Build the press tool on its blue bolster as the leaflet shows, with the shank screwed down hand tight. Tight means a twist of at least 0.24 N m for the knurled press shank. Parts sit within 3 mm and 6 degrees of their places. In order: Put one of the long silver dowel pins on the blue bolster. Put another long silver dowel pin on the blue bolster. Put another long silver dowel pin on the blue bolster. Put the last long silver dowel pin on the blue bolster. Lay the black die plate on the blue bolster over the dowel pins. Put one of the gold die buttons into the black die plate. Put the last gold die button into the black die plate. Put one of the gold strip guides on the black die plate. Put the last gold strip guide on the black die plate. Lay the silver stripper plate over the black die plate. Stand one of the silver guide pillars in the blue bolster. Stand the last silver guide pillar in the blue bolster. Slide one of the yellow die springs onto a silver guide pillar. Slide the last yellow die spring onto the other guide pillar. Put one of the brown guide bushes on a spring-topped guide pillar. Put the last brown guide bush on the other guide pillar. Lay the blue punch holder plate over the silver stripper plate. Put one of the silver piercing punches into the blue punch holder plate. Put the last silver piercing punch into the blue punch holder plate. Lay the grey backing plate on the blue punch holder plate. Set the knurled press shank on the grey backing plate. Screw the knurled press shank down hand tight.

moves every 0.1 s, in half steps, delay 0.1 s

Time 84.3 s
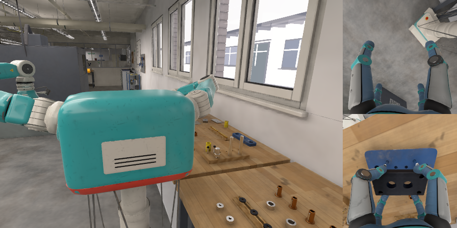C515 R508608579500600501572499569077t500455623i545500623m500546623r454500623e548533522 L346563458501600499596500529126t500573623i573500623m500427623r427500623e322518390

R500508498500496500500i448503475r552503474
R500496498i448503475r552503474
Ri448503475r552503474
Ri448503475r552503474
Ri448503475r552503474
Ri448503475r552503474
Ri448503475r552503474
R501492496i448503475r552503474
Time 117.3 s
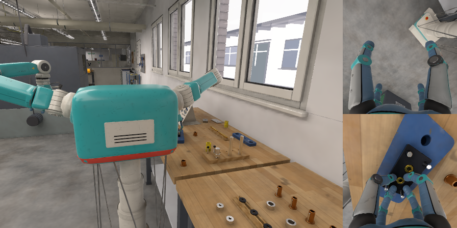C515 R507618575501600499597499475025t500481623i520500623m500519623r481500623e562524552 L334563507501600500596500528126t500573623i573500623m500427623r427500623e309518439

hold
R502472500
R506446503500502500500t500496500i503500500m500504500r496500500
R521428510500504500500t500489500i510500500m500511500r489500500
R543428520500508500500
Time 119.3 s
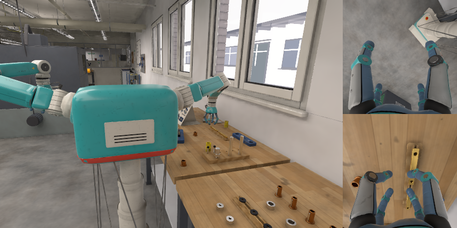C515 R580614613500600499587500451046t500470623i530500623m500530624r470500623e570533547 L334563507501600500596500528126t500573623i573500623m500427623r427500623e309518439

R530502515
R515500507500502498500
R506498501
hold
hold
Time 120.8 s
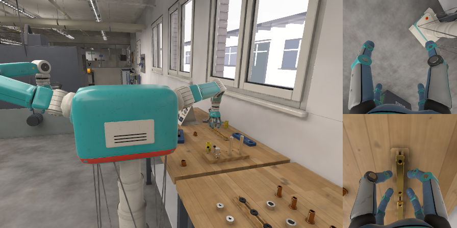C515 R583624616500600500587500451046t500470623i530500623m500530624r470500623e567541551 L334563507501600500596500528126t500573623i573500623m500427623r427500623e309518439

R500514498
hold
R500500498
R500498500t500504500i495500500m500495500r504500500
Rt500505500m500494500r505500500
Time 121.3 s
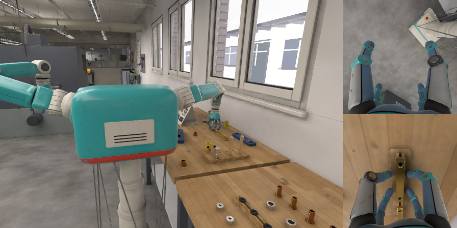C515 R583626616500600500587500451046t500470623i530500623m500530624r470500623e567543551 L334563507501600500596500528126t500573623i573500623m500427623r427500623e309518439

Rt500505500i494500500m500494500r505500500
Rt500505500i494500500m500494500r505500500
Rt500505500i494500500m500494500r505500500
Rt500505500i494500500m500494500r505500500
Rt500505500i494500500m500494500r505500500
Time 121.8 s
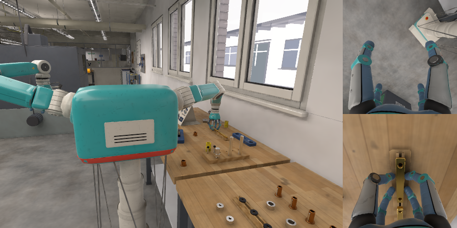C515 R583626616500600500587500451028t500479623i521500624m500521624r478500623e567543551 L334563507501600500596500528126t500573623i573500623m500427623r427500623e309518439

Rt500505500i494500500m500494500r505500500
Rt500501500i499500499m500498499r505500500
R500498498t500504498i494500497m500493497r505500498
Rt500510495i484500492m500484492r513500493
Rt500516492i476500487m500476487r521500488
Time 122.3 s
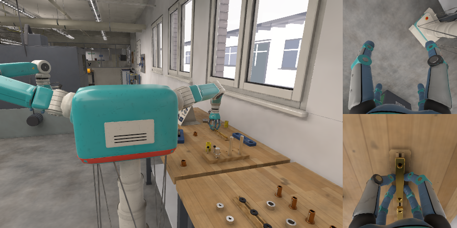C515 R583626616500600500587500451023t500481623i518500623m500518624r481500623e567543551 L334563507501600500596500528126t500573623i573500623m500427623r427500623e309518439

Rt500517491i475500486m500475485r523500487
Ri476500486
hold
hold
R496472497
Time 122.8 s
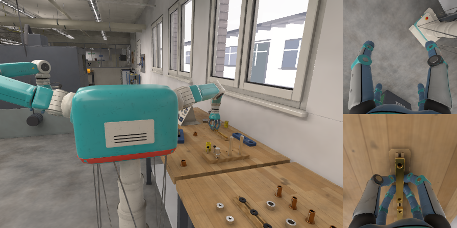C515 R583626616500600500587500451019t500483623i516500623m500516623r483500622e567543551 L334563507501600500596500528126t500573623i573500623m500427623r427500623e309518439

R487450494500502500500
R457450478500504500500e519442475
R425462463500508500500e522438469
R408472456500510500500e518444469
R402476455500510500500
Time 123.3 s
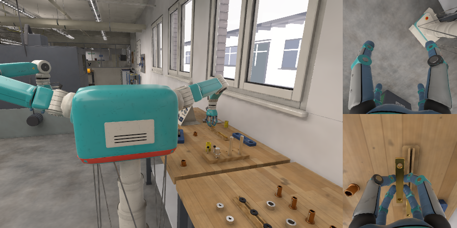C515 R569616609501600500584500446019t500483623i516500623m500516623r483500622e572529545 L334563507501600499596500528126t500573623i573500623m500427623r427500623e309518439

R400478456500508502500
R400480456500508502500
R400480454500510500500
R400478454500510500500
R400478454500510502500
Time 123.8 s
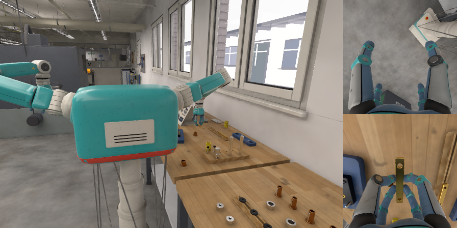C515 R541611597500600501580500439019t500483623i516500623m500516623r483500622e573522541 L334563507500600499596500528126t500573623i573500623m500427623r427500623e309518439

R400478454500510502500e481480513
R402478455500510500500
R402478457500508500500
R404482457498508502500
R410486460500508502500
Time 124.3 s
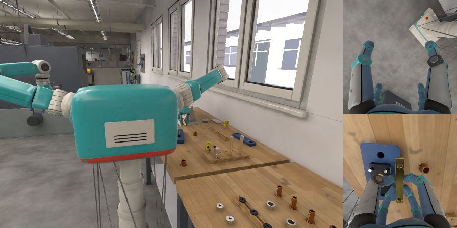C515 R514606585500600501574501433019t500483623i516500623m500516623r483500622e566518546 L334563507500600500596500528126t500573623i573500623m500427623r427500623e309518439

R429504467500508500500e458492533
R451522477500506500500
R474530487500504500500
R491530494500504502500
R500516498
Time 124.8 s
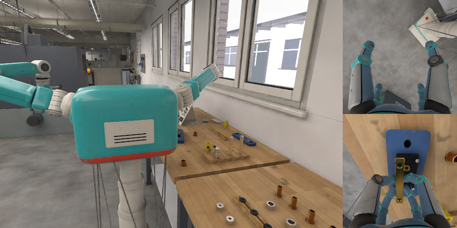C515 R502612579499600500571501429019t500483623i516500623m500516623r483500622e558518553 L334563507501600499596500528126t500573623i573500623m500427623r427500623e309518439

hold
hold
hold
hold
hold
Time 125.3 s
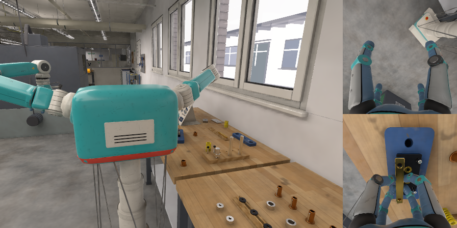C515 R502613579499600500570501429019t500483623i516500623m500516623r483500622e558519553 L334563507501600500596500528126t500573623i573500623m500427623r427500623e309518439

Rt500516491i477499487r522499488
hold
Ri477499487r522499488
Ri477499486r522499487
Ri477499486r522499487
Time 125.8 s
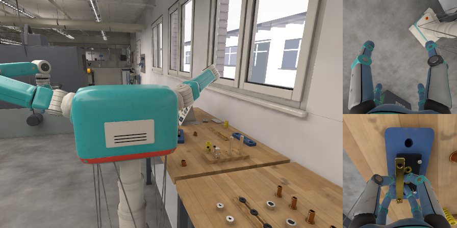C515 R503613579499600500570501429019t500483623i516500623m500516623r483500622e558519553 L334563507501600500596500528126t500573623i573500623m500427623r427500623e309518439

Ri477499486r521499487
R500502500500500498500i477499486m501477486r521499487
R502506502i477499487m501477486r521499488
R502508500502500498500i477499486m501477486r521499488
R500508498i477499486m501477486r521499488
R500508498i477499486m501477486r521499488
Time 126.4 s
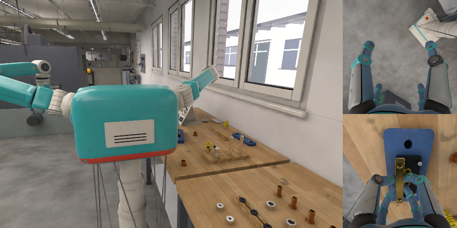C515 R503615580500600501570501429019t500483623i516500623m500516623r483500622e557520554 L334563507501600500596500528126t500573623i573500623m500427623r427500623e309518439

R500506500i477499486m501477486r521499488
R500506498i477499486m501477486r521499488
R500508498i477499486m501477486r521499488
R500510500i477499487m501477486r521499488
R500506500i477499487m501477486r521499488
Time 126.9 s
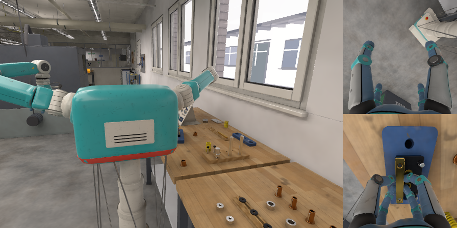C515 R503618580500600501570501429019t500483622i516500623m500516623r483500622e557521555 L334563507501600500596500528126t500573623i573500623m500427623r427500623e309518439

R500502500i477499487m501477486r521499488
Ri477499486m501477486r521499488
Ri477499486m501477486r521499488
Ri477498486m501477486r521498488
Rt500512494i482499491m501482491r516499492
Rt500504498i494500497m500494497r506500497
Rt500499500i501500500m500501500r499500500
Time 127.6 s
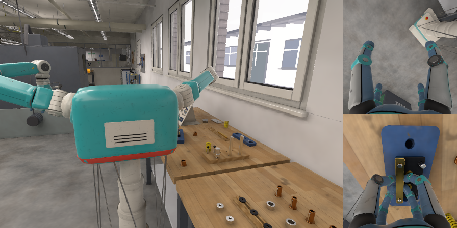C515 R503618580500600501570501429021t500482623i517500623m500517623r482500622e556522556 L334563507501600500596500528126t500573623i573500623m500427623r427500623e309518439

Rt500498500i502500500m500502500r498500500
Rt500497500i503500500m500502500r497500500
Rt500496500i503500500m500503500r497500500
Rt500495500i506500499m500506499r495500500
Rt500497500r497500500
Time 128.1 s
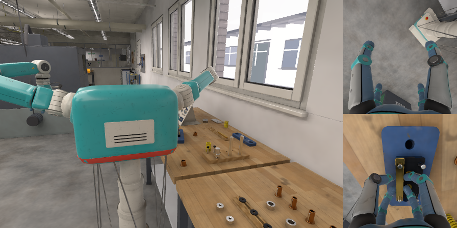C515 R503618580500600502570501429030t500477623i521500623m500521623r478500623e556522556 L334563507501600500596500528126t500573623i573500623m500427623r427500623e309518439

Ri503500500m500503500
hold
hold
hold
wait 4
R502474498
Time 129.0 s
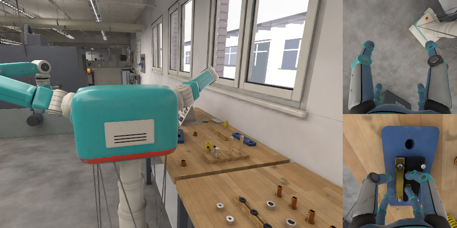C515 R503618580500600501570501429035t500476623i524500623m500524623r476500623e556522556 L334563507501600500596500528126t500573623i573500623m500427623r427500623e309518439

R504450499t500495500i504500500m500504500r495500500
R519432497500496500500t500494500i506500500m500506500r494500500
R539428499500494500500i505500500e540470454
R567450499498492500500e554484444
R589478499498492500500e561502440
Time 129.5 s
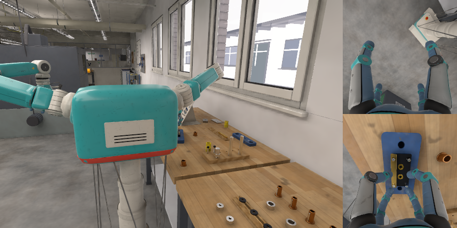C515 R511603580500600502573501432046t500470623i529500623m500529623r471500623e566516545 L334563507501600500596500528126t500573623i573500623m500427623r427500623e309518439

R601500501498492500500e557512441
R603510502500492500500e551514442
R601514501500492500500
R601514501500492500500
R602516499498492500500
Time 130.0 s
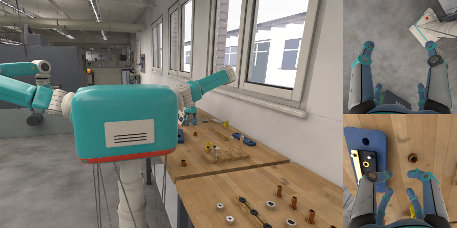C515 R539606581500600501578501438046t500470623i530500623m500530623r470500623e580519529 L334563507501600500596500528126t500573623i573500623m500427623r427500623e309518439

R599514501500492500500
R599514501500492500500
R601514501500492500500
R601514501500492500500
R601512501500492500500
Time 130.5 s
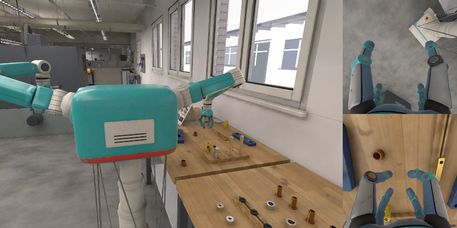C515 R569611582499600500583501444046t500470623i530500623m500530623r470500623e585522520 L334563507501600500596500528126t500573623i573500623m500427623r427500623e309518439

R595512502500492500500
R587512501500492498500
R573510501500494498500
R559506502500494500500
R544504502
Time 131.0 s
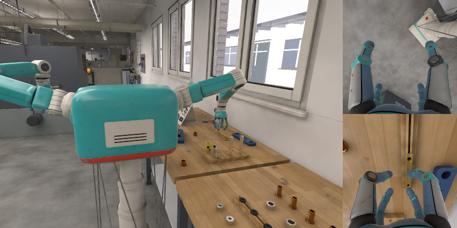C515 R589614582500600500586501449046t500470623i530500623m500530623r470500623e585524519 L334563507501600500596500528126t500573623i573500623m500427623r427500623e309518439

R531502499
R516500499
hold
hold
hold
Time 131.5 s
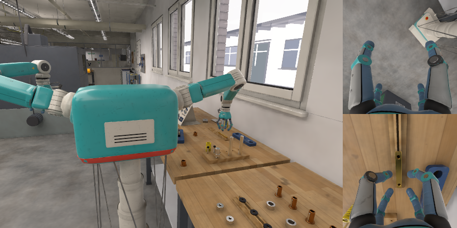C515 R593615582500600500586500449046t500470623i530500623m500530623r470500623e585524520 L334563507501600500596500528126t500573623i573500623m500427623r427500623e309518439

R500498498500498500500
hold
hold
hold
R498510502
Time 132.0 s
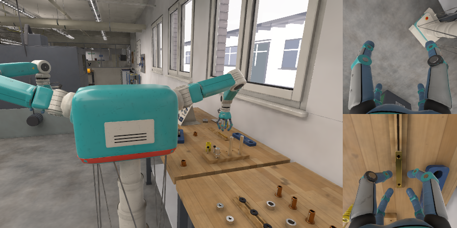C515 R593615582500600500587500450046t500470623i530500623m500530623r470500623e585524520 L334563507501600500596500528126t500573623i573500623m500427623r427500623e309518439

R495522503
R495528505500498500500
R495528505
R498526502500498498500
R500522500
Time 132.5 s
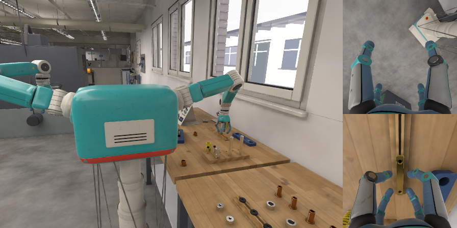C515 R592622583500600500587500451046t500470623i530500623m500530623r470500623e584526525 L334563507501600500596500528126t500573623i573500623m500427623r427500623e309518439

R500516500
R500512500
R500506498
hold
hold
